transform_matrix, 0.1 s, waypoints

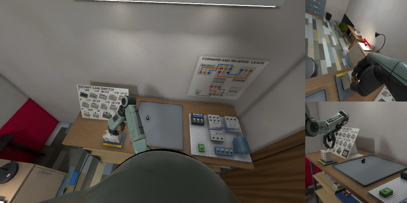R 416 319 136, 0 0 -100, -69 72 0, 16, tips 19 38 148, 31 73 149, 8 74 150, -13 51 68. Base. Camera 103 16 952, 60 13 -79, 21 -98 0
matrix: -0.722 -0.692 0.004 0.416 -0.692 0.722 -0.001 0.319 -0.002 -0.004 -1.000 0.136; gripper: 0.016; thumb: 0.019 0.038 0.148; index: 0.031 0.073 0.149; middle: 0.008 0.074 0.150; ring: -0.013 0.051 0.068
base: 0.000 0.000 0.000

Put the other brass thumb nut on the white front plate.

matrix: -0.688 -0.726 0.002 0.410 -0.726 0.688 0.001 0.325 -0.002 0.000 -1.000 0.136; gripper: 0.001; thumb: 0.020 0.047 0.146; index: 0.030 0.069 0.149; middle: 0.008 0.069 0.148; ring: -0.013 0.051 0.067
base: 0.001 0.000 0.000
